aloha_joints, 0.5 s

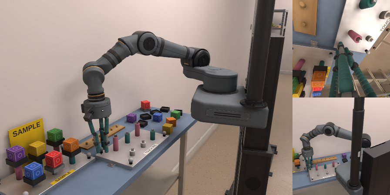R joints 41 -89 65 59 -13 68 70, 480 266 43, -9 2 -100, -69 -72 4, 21. Torso joints 795. Base. Camera 46 1133 543, 27 -92 -29, -96 -28 0
[0.710, -1.547, 1.143, 1.028, -0.235, 1.192, 1.221, 0.16, 0.795, 0.000, 0.000, 0.000]

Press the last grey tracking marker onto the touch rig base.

[0.711, -1.549, 1.159, 1.026, -0.228, 1.175, 1.226, 0.26, 0.795, 0.000, 0.000, 0.000]
